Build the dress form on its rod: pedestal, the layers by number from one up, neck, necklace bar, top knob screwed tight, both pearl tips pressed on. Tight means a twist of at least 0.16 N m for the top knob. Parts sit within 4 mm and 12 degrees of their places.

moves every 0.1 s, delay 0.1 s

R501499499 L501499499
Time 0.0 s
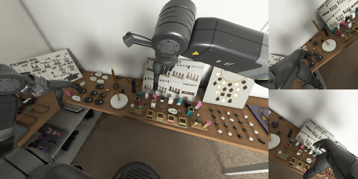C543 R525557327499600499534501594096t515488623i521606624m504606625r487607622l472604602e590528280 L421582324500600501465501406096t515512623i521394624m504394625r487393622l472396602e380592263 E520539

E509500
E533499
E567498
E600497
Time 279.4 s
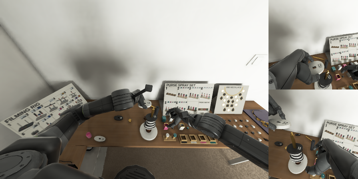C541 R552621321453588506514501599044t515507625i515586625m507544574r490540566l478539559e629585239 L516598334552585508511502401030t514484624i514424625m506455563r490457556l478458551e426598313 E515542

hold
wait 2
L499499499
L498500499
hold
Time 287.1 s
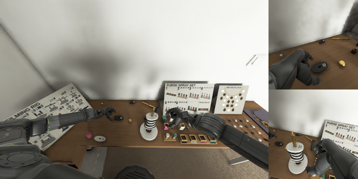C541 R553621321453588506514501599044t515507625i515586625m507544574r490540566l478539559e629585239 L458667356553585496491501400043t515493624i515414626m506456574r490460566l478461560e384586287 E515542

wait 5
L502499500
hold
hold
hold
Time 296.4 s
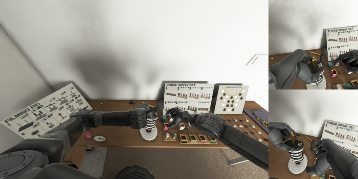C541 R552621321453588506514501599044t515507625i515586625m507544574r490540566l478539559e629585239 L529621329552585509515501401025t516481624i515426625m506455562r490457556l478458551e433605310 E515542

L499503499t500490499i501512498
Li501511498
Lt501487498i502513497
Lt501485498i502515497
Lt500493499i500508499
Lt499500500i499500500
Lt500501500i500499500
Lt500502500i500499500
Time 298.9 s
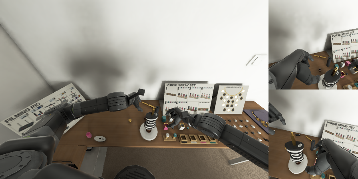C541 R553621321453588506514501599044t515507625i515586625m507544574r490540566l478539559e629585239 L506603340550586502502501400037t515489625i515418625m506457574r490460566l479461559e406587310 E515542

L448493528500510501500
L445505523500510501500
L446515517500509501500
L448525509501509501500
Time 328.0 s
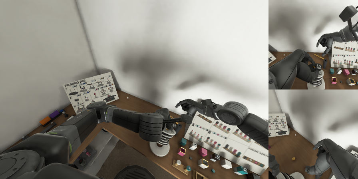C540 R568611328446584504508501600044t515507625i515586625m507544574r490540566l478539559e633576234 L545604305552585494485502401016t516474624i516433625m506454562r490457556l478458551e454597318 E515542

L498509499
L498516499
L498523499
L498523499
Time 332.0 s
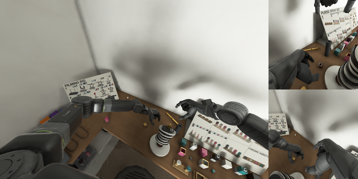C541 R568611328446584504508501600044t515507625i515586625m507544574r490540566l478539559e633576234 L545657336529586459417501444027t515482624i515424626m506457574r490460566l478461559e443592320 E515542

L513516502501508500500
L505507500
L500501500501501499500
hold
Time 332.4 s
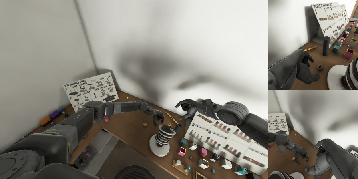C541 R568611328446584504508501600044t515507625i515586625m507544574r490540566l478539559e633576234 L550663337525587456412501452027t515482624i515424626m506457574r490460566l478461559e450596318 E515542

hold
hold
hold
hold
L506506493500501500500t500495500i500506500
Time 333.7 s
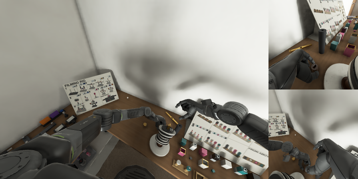C541 R568611328446584504508501600044t515507625i515586625m507544574r490540566l478539559e633576234 L555675333524586455411501455018t515476624i515431625m507457575r490460566l478461559e460604312 E515542

L500499499
hold
Lt500495500i500504500
Lt500494500
Lt500494500i500504500
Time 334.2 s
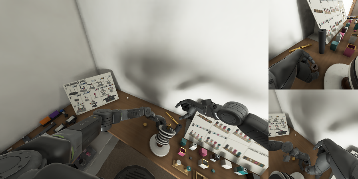C541 R568611328446584504508501600044t515507625i515586625m507544574r490540566l478539559e633576234 L556675333524586456411501455015t515475625i515432625m507457575r490460566l478461559e460604312 E515542

Lt500495500i500504500
Lt500497499i500502499
Lt500490497i501510497m500500498r500499498l501500499
Lt501483495i502517495m500500497r500500497l501500497
Lt502481494i503519494m500500497r500500497
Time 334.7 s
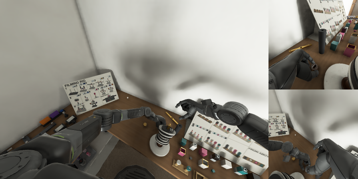C541 R568611328446584504508501600044t515507625i515586625m507544574r490540566l478539559e633576234 L556675333524586456411501455010t515471624i515434625m507457573r490460565l479461559e460604312 E515542

Lt502481494m500500497r500500497l501500497
Lt502480494m500500497r500500497
Li502519494m500500497r500500497l500500498
Lt502481494m500500497r500500497l500500498
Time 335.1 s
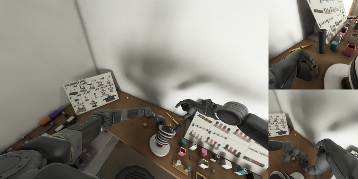C541 R568611328446584504508501600044t515507625i515586625m507544574r490540566l478539559e633576234 L556675333524586456411501455009t515470624i516435625m507456569r490460561l479461555e460604312 E515542

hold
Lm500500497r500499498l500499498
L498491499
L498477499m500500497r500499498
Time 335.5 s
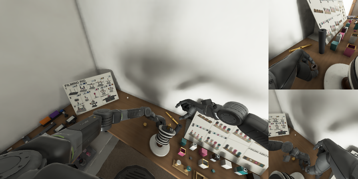C541 R568611328446584504508501600044t515507625i515586625m507544574r490540566l478539559e633576234 L556675333524586456411501455009t515470624i515435625m507456566r490460558l479460553e460603312 E515542

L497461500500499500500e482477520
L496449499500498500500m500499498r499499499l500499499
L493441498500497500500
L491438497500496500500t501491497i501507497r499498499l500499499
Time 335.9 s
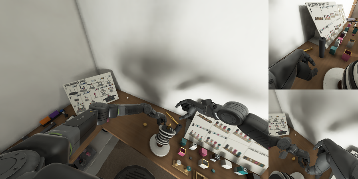C541 R568611328446584503508501600044t515507625i515586625m507544574r490540566l478539559e633576234 L555659332525587456411502453000t516458621i517448622m507456563r490459557l478459552e451592320 E515542

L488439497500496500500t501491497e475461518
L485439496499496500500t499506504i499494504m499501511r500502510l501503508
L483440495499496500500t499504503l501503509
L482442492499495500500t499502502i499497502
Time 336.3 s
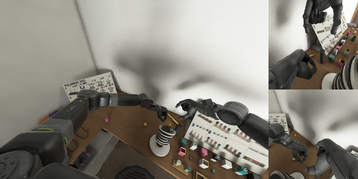C541 R568611328446584504508501600044t515507625i515586625m507544574r490540566l478539559e633576234 L550635331527587458414502448000t515460623i516444624m506457569r490460561l479461555e440577326 E515542

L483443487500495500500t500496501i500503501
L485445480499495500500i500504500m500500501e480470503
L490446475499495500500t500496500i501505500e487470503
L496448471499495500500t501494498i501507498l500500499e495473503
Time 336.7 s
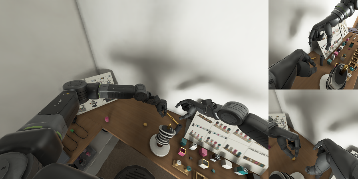C541 R568611328446584504508501600044t515507625i515586625m507544574r490540566l478539559e633576234 L544614326530587460418502442000t515459625i516445626m506457574r490460566l479461560e432566328 E515542

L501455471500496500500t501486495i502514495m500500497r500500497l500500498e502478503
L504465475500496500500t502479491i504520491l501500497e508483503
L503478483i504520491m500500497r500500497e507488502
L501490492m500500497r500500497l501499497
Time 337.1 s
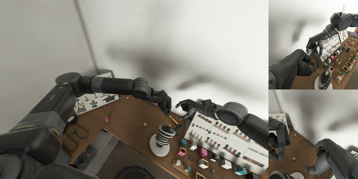C540 R568611328446584504508501600044t515507625i515586625m507544574r490540566l478539559e633576234 L545598316533587462422502437000t514456624i516447625m506457571r490460564l479461557e433559329 E515541

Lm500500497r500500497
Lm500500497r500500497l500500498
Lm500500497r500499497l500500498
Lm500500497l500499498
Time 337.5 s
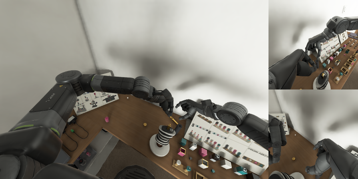C541 R568611328446584503508501600044t515507625i515586625m507544574r490540566l478539559e633576234 L545597315533587462422502437000t514456624i516447625m506457567r490460560l479461554e433559329 E515542

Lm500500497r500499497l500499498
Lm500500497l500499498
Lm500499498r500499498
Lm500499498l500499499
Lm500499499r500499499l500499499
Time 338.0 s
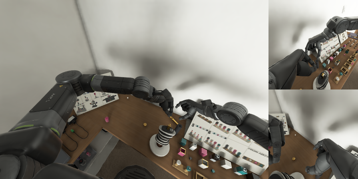C541 R568611328446584504508501600044t515507625i515586625m507544574r490540566l478539559e633576234 L545597315533587462422502437000t514456624i516448625m506455563r490458556l478459551e433559329 E515542

L498500500t503481492i504519491
L494507507500501500500t502492496i502509496m500500502r500500501l500501501
L489517515t501511500i499490500m500500504r500501506l500501503
L486529523500502500500t501525500i499477500m500503508l501503506
L487537527500504500500t500525501i498477501m500501508r500501504l501502507
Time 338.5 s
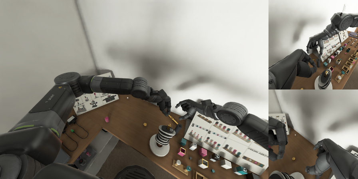C540 R568611328446584504508501600044t515507625i515586625m507544574r490540566l478539559e633576234 L542605322531587461421501439012t515472624i516433626m506457569r490459562l478461556e430562328 E515542

L489543529500504500500i499485500r500500502
L492544527500504500500m500499503r500500502
L494545526500504500500m500500502r500500502
L495543524500504500500r500500502
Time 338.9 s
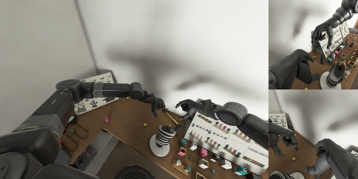C541 R568611328446584504508501600044t515507625i515586625m507544574r490540566l478539559e633576234 L539621331529586459418501443028t515483625i515424625m506457574r490459564l479461559e429571326 E515542

L494535520501503499500r500500502
L493523515501502499500e502511498
L494511508
L497503502
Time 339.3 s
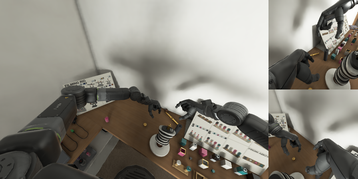C541 R568611328446584503508501600044t515507625i515586625m507544574r490540566l478539559e633576234 L537631338528586458416502446028t515483625i515423625m506457574r490459566l479461559e430576325 E515542

hold
L499499499
hold
hold
R499501499 L500501500e502508499
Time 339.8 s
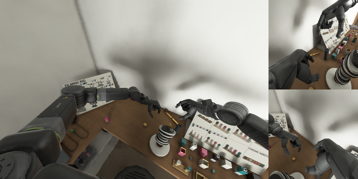C541 R568611328446584504508501600044t515507625i515586625m507544574r490540566l478539559e633576234 L537631338528586459416502446028t515483625i515424625m506457574r490459566l479461559e430576325 E515541

R499506499e498515500 L500507500e501525495
R499515499e496528500 L500516499e501541492
R498523499e495537500 L499524499e501550490
R499529499e495538499 L499529499500500500500e502551490
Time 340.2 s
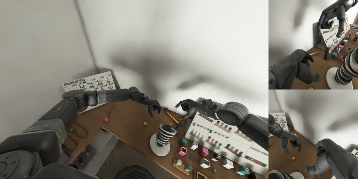C541 R568611327446584503508501600044t515507625i515586625m507544574r490540566l478539559e632579233 L538632338528586458416502446028t515483625i515423625m506457574r490459566l479461559e430584322 E515541

R499528500e496536500 L499528499e502546491
R499523500e498531501 L499523499e502539494
R499521500e498530501 L499521500500500500500e502537495
R499520499e498529501 L499520499e502536496
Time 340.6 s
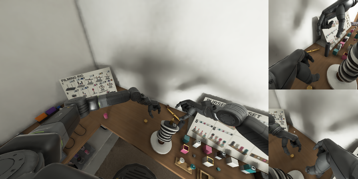C541 R568612327446584504508501600044t515507625i515586625m507544574r490540566l478539559e631583232 L537633337528586458416501446028t515483625i515423625m506457574r490459566l479461559e430591318 E515542

R499522499e498531500 L499521499e503538495
R499517499e499529501 L499517499e503536496
R498511499e499526502 L499511499e503532496
Re499515502 Le503519497
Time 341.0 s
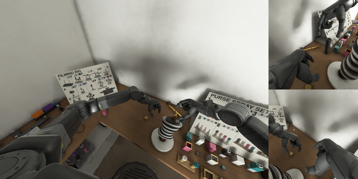C542 R567611324446584503508501600044t515507625i515586625m507544574r490540566l478539559e630585230 L536631334528586458416501446028t515483625i515423625m506457574r490459566l479461559e431596314 E515542

R499498499
hold
hold
hold
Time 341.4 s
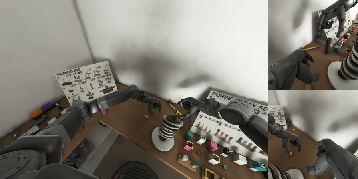C542 R567610324446584504508501600044t515507625i515586625m507544574r490540566l478539559e629586230 L536630334528586458416501446028t515483625i515423625m506457574r490459566l479461559e431597313 E515542

R503493496500497500500 L502501504500496499500t500497500i500502500
R507486493500493500500 L505502509499492499500t500491500i500508500
R512478490500489500500 L509503513498487498500t500487500i500512500
R513476488500488501500 L512504515497484498500t500488500i500512500
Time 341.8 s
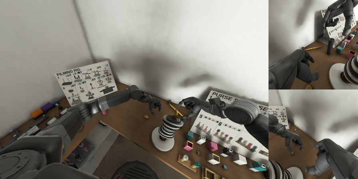C542 R571604321446584498497501600044t515507625i515586625m507544574r490540566l478539559e631582228 L539631338535585460423501436014t515473625i515433626m506457574r490459566l479461559e432598313 E515542

R512479490500490501500 L512504517497482497500t500496499i500504499
R509485492500492501500 L513503519498481497500t501490497i501510497m500500498r500500498l500499499
R504492496500495500500 L512503518498481497500t501500500i500501500m500499500r500500501l500500501
R501496498 L512502518498481497500t501495499i501506499m500500499r499500500l501500500
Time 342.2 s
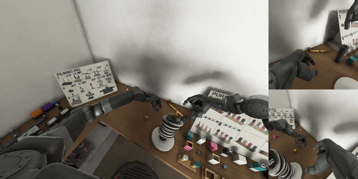C542 R574599318445583493488501599044t515507625i515586625m507544574r490540566l478539559e633579227 L545633345545583467440501420003t515466623i516440624m506457573r490459565l479461559e437602311 E515542

L512503518499481497500t501490497i502510497m500500497r500500498l501500498
L514504518499481496500t499501501i499498501m500500501r500500501l501500500
L514504518499482496500t499500501i499498501m500500501r500500501l500500501
L513503518499482496500t500494499i500505499m500500499r500500499l500499499
